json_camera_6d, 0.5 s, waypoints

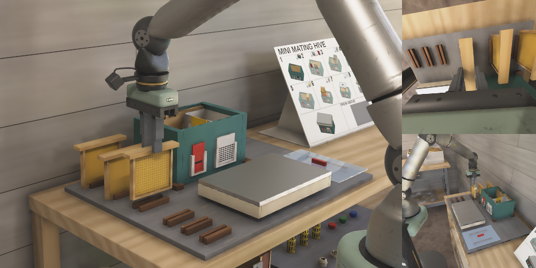R -101 22 1279, -2 95 30, -68 -24 69, 23. Base. Camera 554, 3 -95 -30
{"arm": {"position": [-0.101, 0.022, 1.279], "rotation": [-0.730, 0.190, -0.657, -0.684, -0.235, 0.691], "gripper": 0.023}, "base": [0.000, 0.000, 0.000]}

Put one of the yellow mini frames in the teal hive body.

{"arm": {"position": [-0.090, -0.074, 1.287], "rotation": [-0.982, 0.028, -0.184, -0.184, -0.294, 0.938], "gripper": 0.014}, "base": [0.000, 0.000, 0.000]}
